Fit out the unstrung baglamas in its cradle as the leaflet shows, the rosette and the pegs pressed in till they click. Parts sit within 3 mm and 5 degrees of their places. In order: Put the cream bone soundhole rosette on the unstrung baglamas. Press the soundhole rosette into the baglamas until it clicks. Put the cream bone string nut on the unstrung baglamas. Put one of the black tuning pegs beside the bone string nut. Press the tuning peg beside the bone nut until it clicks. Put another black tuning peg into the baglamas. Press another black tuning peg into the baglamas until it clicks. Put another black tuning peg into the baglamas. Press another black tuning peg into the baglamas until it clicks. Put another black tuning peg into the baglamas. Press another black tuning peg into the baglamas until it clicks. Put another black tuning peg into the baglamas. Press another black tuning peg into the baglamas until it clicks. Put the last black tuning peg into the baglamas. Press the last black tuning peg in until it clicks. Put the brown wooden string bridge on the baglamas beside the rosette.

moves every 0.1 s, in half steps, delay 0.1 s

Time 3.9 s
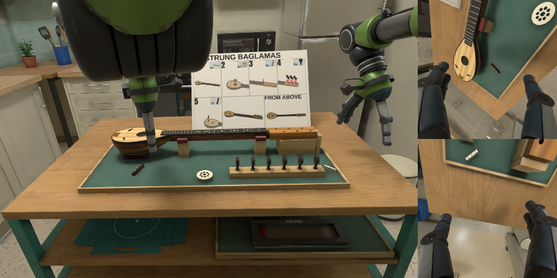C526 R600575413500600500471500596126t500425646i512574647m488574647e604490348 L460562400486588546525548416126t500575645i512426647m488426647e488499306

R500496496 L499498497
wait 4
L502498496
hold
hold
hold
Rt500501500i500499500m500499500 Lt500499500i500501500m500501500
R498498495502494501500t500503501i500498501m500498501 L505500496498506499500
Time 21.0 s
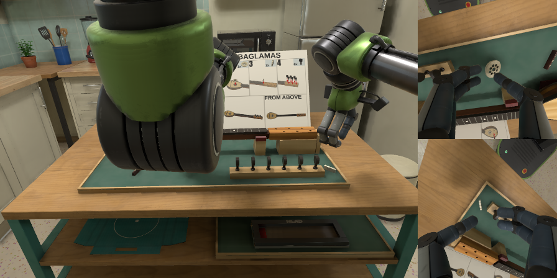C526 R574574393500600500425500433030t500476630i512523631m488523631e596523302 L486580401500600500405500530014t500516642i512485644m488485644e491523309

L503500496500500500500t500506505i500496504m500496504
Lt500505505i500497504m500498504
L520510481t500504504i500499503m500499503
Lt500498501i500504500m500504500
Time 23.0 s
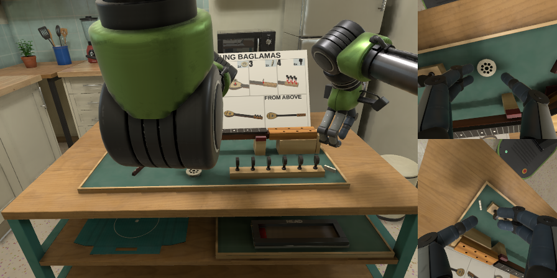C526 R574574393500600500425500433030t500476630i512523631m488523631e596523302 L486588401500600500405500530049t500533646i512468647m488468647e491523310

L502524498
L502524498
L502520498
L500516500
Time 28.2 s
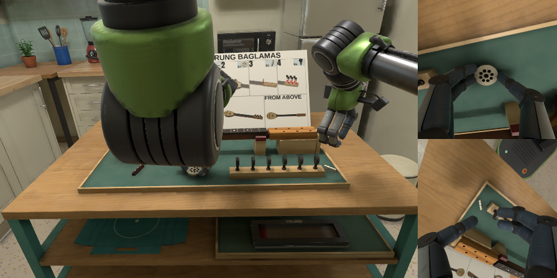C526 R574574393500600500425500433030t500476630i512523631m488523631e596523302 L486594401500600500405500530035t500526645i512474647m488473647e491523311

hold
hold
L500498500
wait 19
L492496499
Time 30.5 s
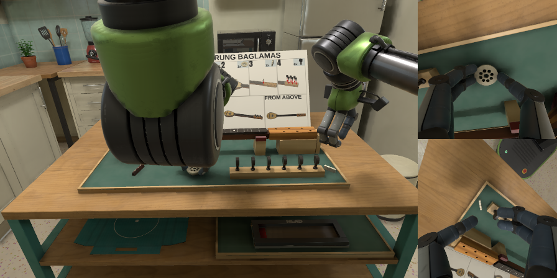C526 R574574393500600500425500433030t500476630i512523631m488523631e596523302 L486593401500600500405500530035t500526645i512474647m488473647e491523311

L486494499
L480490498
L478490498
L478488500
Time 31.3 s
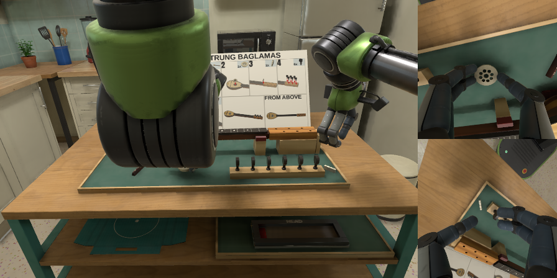C526 R574574393500600500425500433030t500476630i512523631m488523631e596523302 L479591401500600500405500531035t500526645i512474647m488473647e490523310

L471486503
L473484505
L474482507500502500500
L474480507
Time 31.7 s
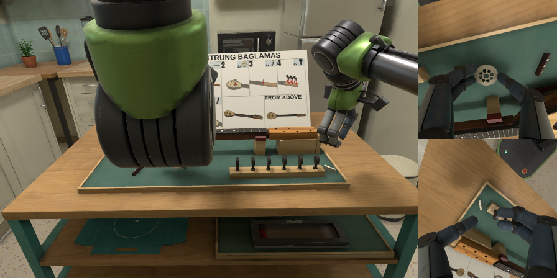C526 R574574393500600500425500433030t500476630i512523631m488523631e596523302 L475588402500600500405500531035t500526645i512474647m488473647e490523311

L472478507
L472476509502502502500
L472474511
L471472513
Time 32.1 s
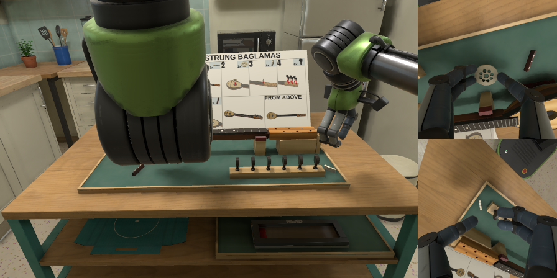C526 R574574393500600500425500433030t500476630i512523631m488523631e596523302 L470585404500600500405500532035t500526645i512474647m488473647e489522312

L471470515500502500500
L470470517
L470472517
L470474517500502500500
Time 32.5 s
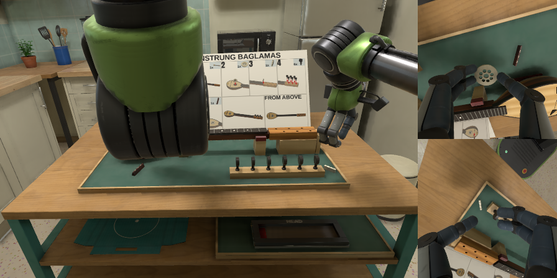C526 R574574393500600500425500433030t500476630i512523631m488523631e596523302 L465580407500600500406500533035t500526645i512474647m488473647e488522314

L473478515
L475480516
L474482518500502500500
L476484520
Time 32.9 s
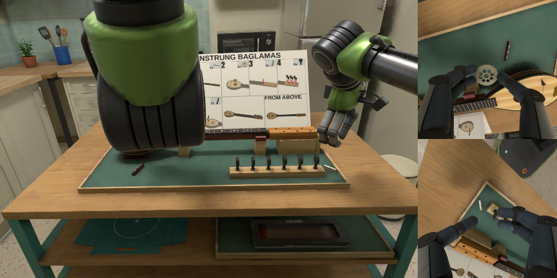C526 R574574393500600500425500433030t500476630i512523631m488523631e596523302 L460577410500600500406500534035t500526645i512474647m488473647e487521318

L476486522500502500500
L477490524
L477492524500502500500
L479492527
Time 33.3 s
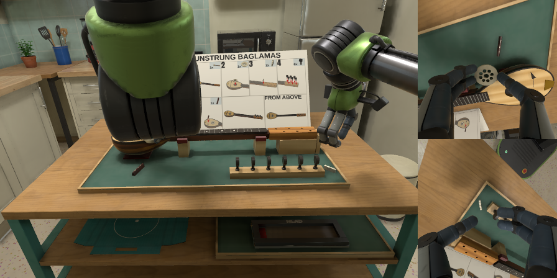C526 R574574393500600500425500433030t500476630i512523631m488523631e596523302 L456575414500600500406500535035t500526645i512474647m488473647e486520322

L480492529502502500500
L480492529
L482492529
L483494527500502502500t500493498i500504499m500505499
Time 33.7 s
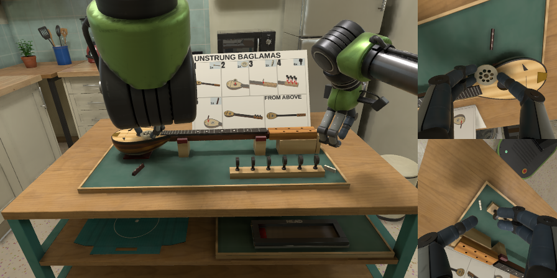C526 R574574393500600500425500433030t500476630i512523631m488523631e596523302 L453574419500600500407500536035t500526645i512474647m488473647e484518327

L483494525
L484496523500502500500
L484498521
L484498519
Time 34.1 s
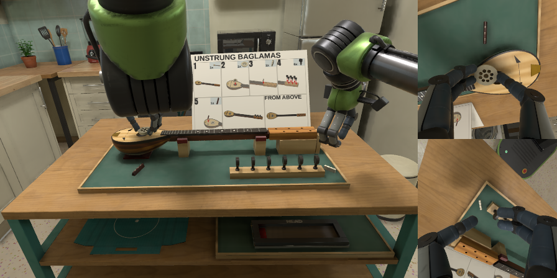C526 R574574393500600500425500433030t500476630i512523631m488523631e596523302 L449574425500600500407500537035t500525645i512474647m488473647e482516333

L484498519
L487498518
L487498518
L489500516
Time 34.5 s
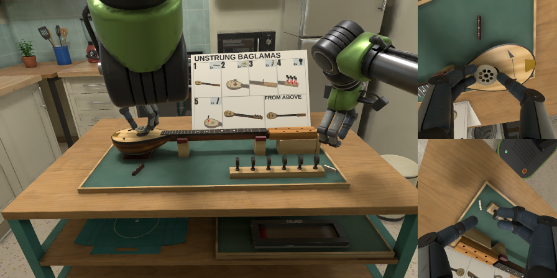C526 R574574393500600500425500433030t500476630i512523631m488523631e596523302 L447574428500600500407500537035t500525645i512474647m488473647e481515336

L490500512
L493500507502502500500
hold
hold
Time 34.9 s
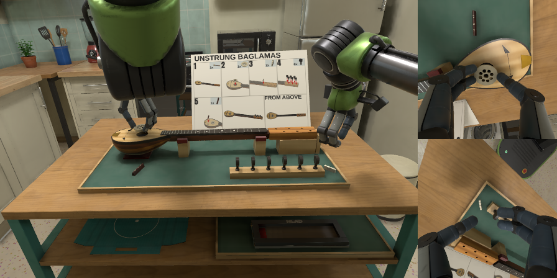C526 R574574393500600500425500433030t500476630i512523631m488523631e596523302 L445574430500600500407500538035t500525645i512474647m488473647e480513339

hold
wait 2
L502500500
L502502500
L502506502
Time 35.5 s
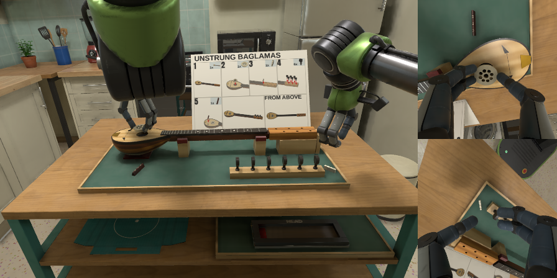C526 R574574393500600500425500433030t500476630i512523631m488523631e596523302 L445574430500600501407500538035t500525645i512474647m488473647e480513339

L502508500
L502508500
L502508500
L502506498
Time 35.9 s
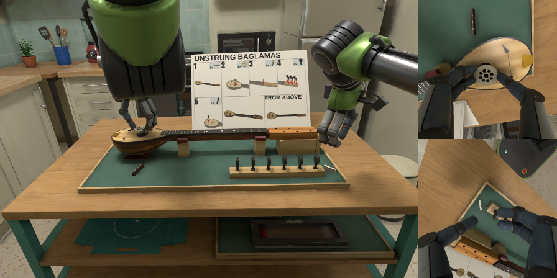C526 R574574393500600500425500433030t500476630i512523631m488523631e596523302 L445576431500600500407500538035t500525645i512474647m488473647e480513339

hold
L503502496
hold
hold
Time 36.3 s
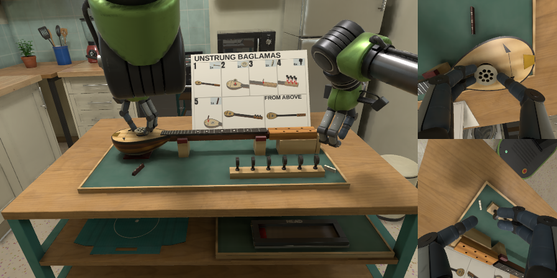C526 R574574393500600500425500433030t500476630i512523631m488523631e596523302 L445577431500600501407500538035t500525645i512474647m488473647e480513339

L500498498
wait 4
L501500496
hold
L503502494
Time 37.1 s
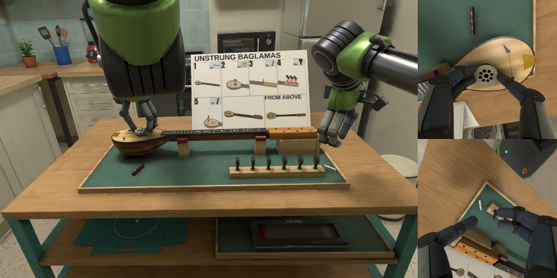C526 R574574393500600500425500433030t500476630i512523631m488523631e596523302 L445577431500600501407500538035t500525645i512474647m488473647e480513339

hold
L503502496
hold
hold
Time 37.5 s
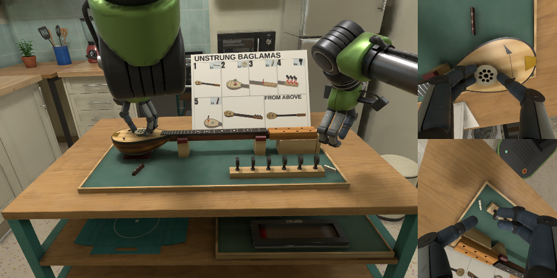C526 R574574393500600500425500433030t500476630i512523631m488523631e596523302 L445577430500600501407500538035t500525645i512474647m488473647e480513339

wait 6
L500498498
hold
L498498498
hold
hold
hold
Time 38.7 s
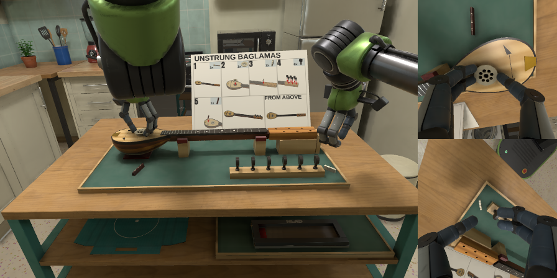C526 R574574393500600500425500433030t500476630i512523631m488523631e596523302 L445578430500600500407500538035t500525645i512473647m488473647e480513339

L500498498
L500498500
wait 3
Lt500495499i500504500m500504499
Lt500498500i500501500m500501500
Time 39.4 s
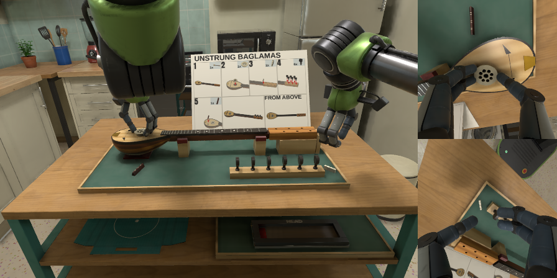C526 R574574393500600500425500433030t500476630i512523631m488523631e596523302 L445578431500600500407500538035t500525645i512473647m488473647e480513339

Lt500501500i500499500m500499500
Lt500502500i500498500m500498500
Lt500503500i500497500m500497500
hold
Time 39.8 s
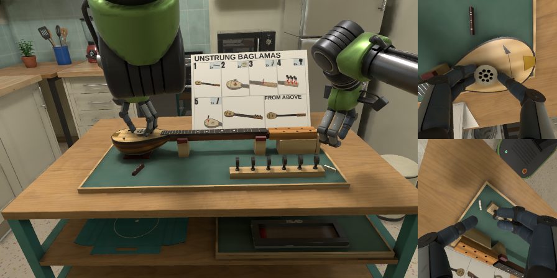C526 R574574393500600500425500433030t500476630i512523631m488523631e596523302 L445578431500600500407500538038t500527645i512472647m488471647e480513339

hold
Li500498500
hold
hold
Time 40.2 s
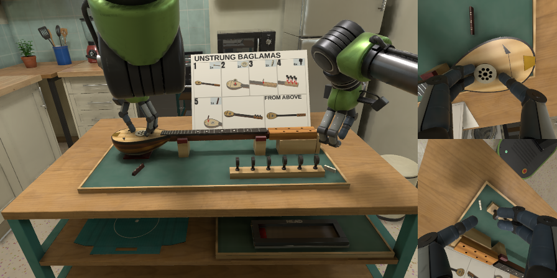C526 R574574393500600500425500433030t500476630i512523631m488523631e596523302 L445578431500600501407500538042t500529645i512469647m488469647e480513339

hold
hold
L503498496
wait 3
L501496496
L503492496
L502488498t500501500i500501500m500501500
L504486499t500502500
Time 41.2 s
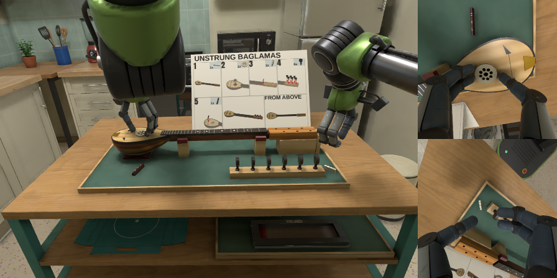C526 R574574393500600500425500433030t500476630i512523631m488523631e596523302 L445577430500600501407500538042t500529645i512469647m488469647e480513339

L502488498
hold
hold
Lt500496500i500504500m500505500
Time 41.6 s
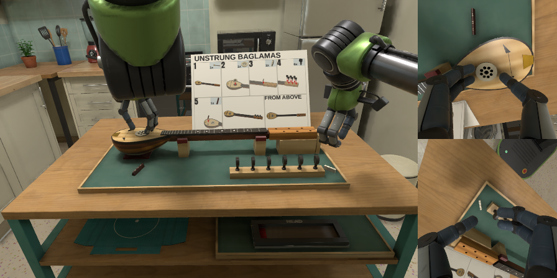C526 R574574393500600500425500433030t500476630i512523631m488523631e596523302 L445576431500600500407500538043t500530645i512470647m488470647e480513339

Lt500495500i500505500m500506500
Lt500495500i500505500
Lt500495500i500505500m500506500
Lt500495500i500505500m500506500
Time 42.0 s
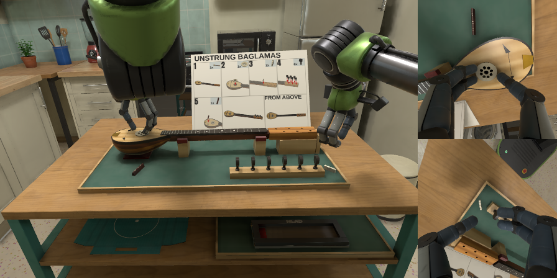C526 R574574393500600500425500433030t500476630i512523631m488523631e596523302 L445576431500600500407500538032t500525645i512475647m488476647e480513339

Lt500495500i500505500m500506500
Lt500495500i500505500m500506500
Lt500495500i500505500m500506500
Lt500495500i500505500m500506500
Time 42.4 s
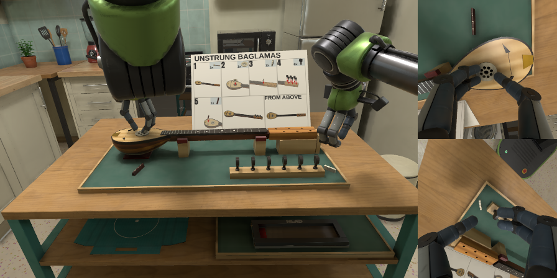C526 R574574393500600500425500433030t500476630i512523631m488523631e596523302 L445576431500600501407500538020t500519645i512481647m488483647e480513339

Lt500495500i500505500m500506500
Lt500495500i500505500m500506500
Lt500495500i500505500m500506500
Lt500495500i500505500m500506500
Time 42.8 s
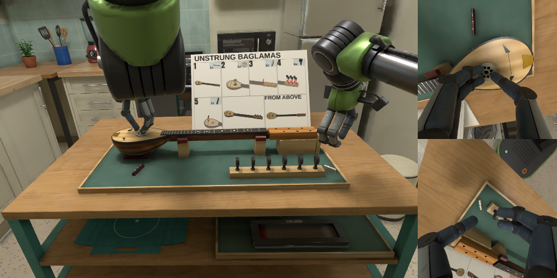C526 R574574393500600500425500433030t500476630i512523631m488523631e596523302 L445576431500600501407500538009t500514645i512486647m488489647e480513339

Lt500495500i500505500m500506500
Lt500495500i500506500
Lt500495500i500506500
Lt500498499i500503499m500503499
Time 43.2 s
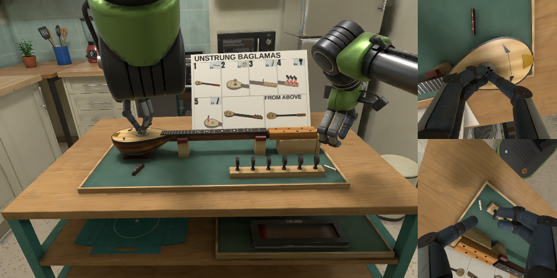C526 R574574393500600500425500433030t500476630i512523631m488523631e596523302 L445576431500600501407500538000t500508645i512492647m488495647e480513339

L502500498t500489495i500509496m500509496
Lt500482490i500514493m500515492
Lt500474483i500520489m500521487
L500500498
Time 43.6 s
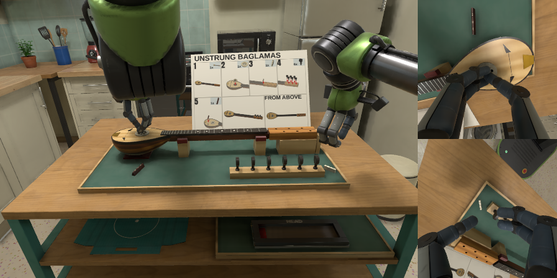C526 R574574393500600500425500433030t500476630i512523631m488523631e596523302 L445576431500600501407500538000t500502643i512497645m488498646e480513339

hold
Lt500481487
Lm500518490
hold
L503500496
L503506496
L502512498
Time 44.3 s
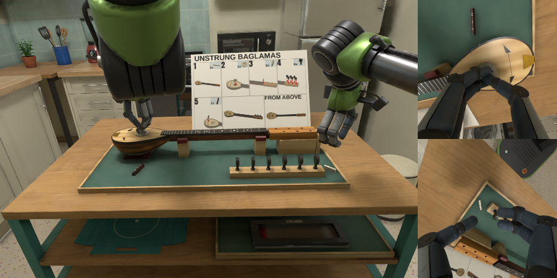C526 R574574393500600500425500433030t500476630i512523631m488523631e596523302 L445576431500600501407500538000t500499641i512499644m488500645e480513339

L500516498
L500516498
L500516498500502500500
L500516498498506500500
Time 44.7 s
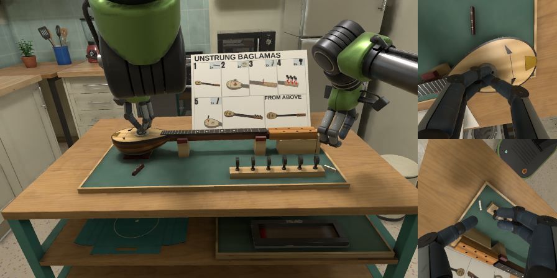C526 R574574393500600500425500433030t500476630i512523631m488523631e596523302 L445578431500600501408500538000t500499641i512499644m488501644e480513339

L500516498498506500500
L498516498498506500500m500516491
hold
hold
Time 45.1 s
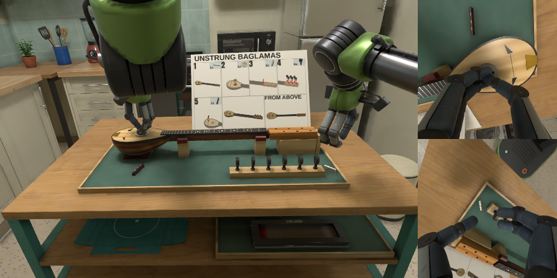C526 R574574393500600500425500433030t500476630i512523631m488523631e596523302 L446578431500600500409500541000t500499641i512500643m488501643e480513340

hold
hold
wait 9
L498504498
L498506498t500482488i500515492
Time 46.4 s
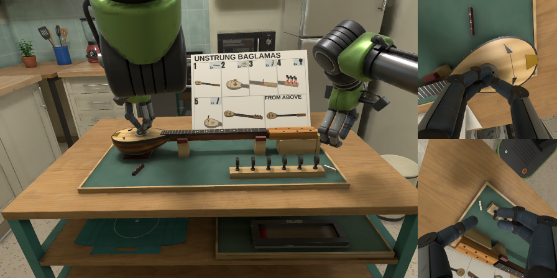C526 R575574393500600500425500433030t500476630i512523631m488523631e596523302 L446578431500600500409500541000t500499641i512500643m488502643e480513340

L499502496t500488493i500509496m500510495
L499496494t500501500i500499500m500498500
L499490494t500512504i500490503m500488503
L501484492500498500500m500490503
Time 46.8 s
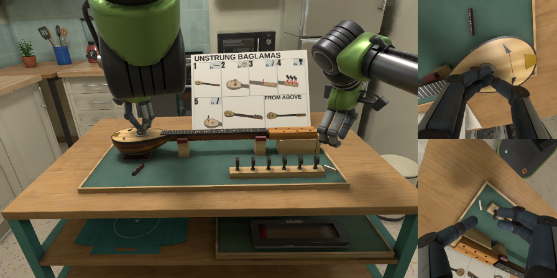C526 R574574393500600500425500433030t500476630i512523631m488523631e596523302 L445578431500600500409500541000t500501642i512498644m488499644e480513339

L502478490t500515504i500488502m500486502
L502476488500496500500t500508502i500494501m500493501
L502476488t500511500i500489500m500489500
L500476488500496500500t500504500i500496500m500496500
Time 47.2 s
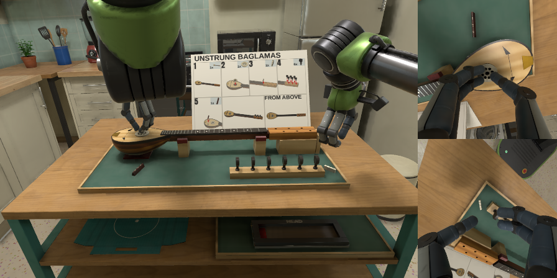C526 R574574393500600500425500433030t500476630i512523631m488523631e596523302 L445575429500600500408500540010t500514645i512487646m488487647e480514338

L500480488500496500500t500511500i500489500m500489500
L500484488
L500488490500498500500
hold
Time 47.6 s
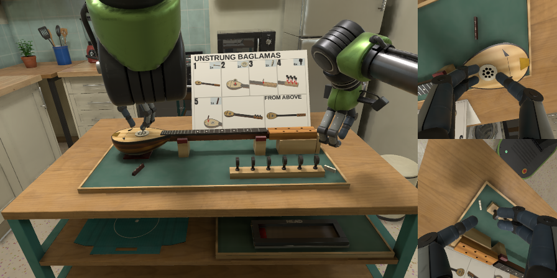C526 R574574393500600500425500433030t500476630i512523631m488523631e596523302 L445571428500600500408500538031t500525645i512477646m488477647e480514336

L501496496
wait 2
Rt500498502i500502502m500502502
Rt500486511i500512511m500512511
Rt500468517i500531517m500531517
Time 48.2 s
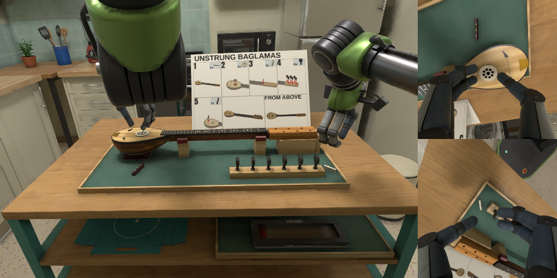C526 R574574393500600500425500433030t500476630i512523631m488523631e596523302 L445571427500600500407500538034t500526645i512475646m488475647e480515336

Rt500457513i500539514m500539514
Rt500464505i500534506m500534506
hold
Rt500491498i500512498m500512498
